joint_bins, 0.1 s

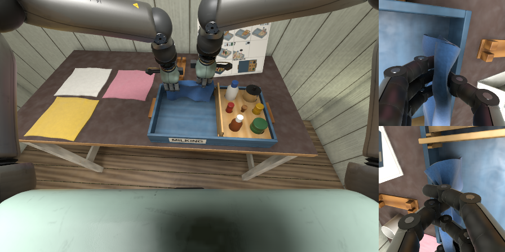R joints 122 14 -121 96 -62 7 -6, 622 -64 955, 36 -2 -93, -93 5 -36, 0, tips 0 4 143, 23 -15 139, 0 16 151, -23 -15 139. L joints 117 17 -121 95 -59 3 -15, 635 76 919, 36 -2 -93, 93 -5 36, 4, tips 0 9 143, 23 -8 145, 0 -13 147, -23 -8 145. Torso joints 654. Base. Head 0 58. Camera 125 1 1366, 52 0 -85, 0 -100 0

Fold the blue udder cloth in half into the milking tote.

127 129 128 133 129 122 132 0 128 128 128 128 128 128 128 128 128 128 128 128 127 129 127 132 129 122 131 0 128 128 128 128 128 128 128 128 128 128 128 128 128 128 128 128 128 128
